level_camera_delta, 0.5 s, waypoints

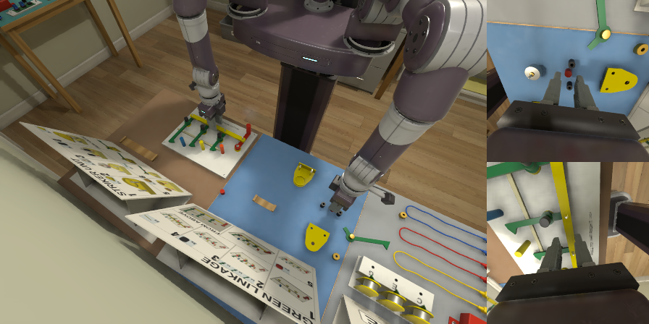R -124 670 595, 1 100 0, 53 0 85, 28. L 266 678 271, 0 100 1, -62 0 -78, 28. Base. Camera 727, -2 85 53, 100 3 0

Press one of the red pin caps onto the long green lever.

R511458408500526501499 L500500500
